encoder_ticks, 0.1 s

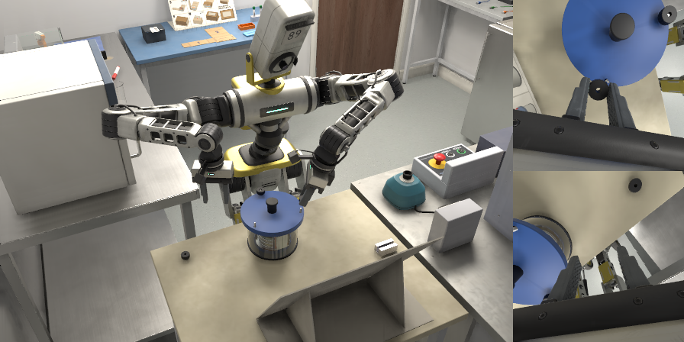R joints 137 70 -123 127 -71 90 78, 328 -278 181, 0 1 -100, -42 -91 -1, 50. L joints 117 10 -111 78 136 -71 120, 440 -51 200, -15 -30 -94, -89 46 0, 25. Torso joints 408. Base. Camera 1375 -503 1061, -76 26 -59, 34 94 -3
3608,2846,647,3494,1240,3076,2931,50,3375,2160,790,2934,3600,1241,3410,25,408,0,0,2048

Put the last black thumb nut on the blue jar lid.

3552,2924,629,3468,1149,3079,2583,50,3387,2178,786,2993,3599,1267,3436,20,408,0,0,2048
